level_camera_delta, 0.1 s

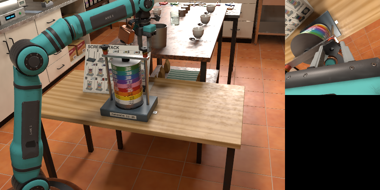R -18 508 1346, 0 100 0, 79 0 -62, 41. Base. Camera 876, -3 49 87, 100 6 0

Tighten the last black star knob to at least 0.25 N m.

R500500500500500500515 B500500500
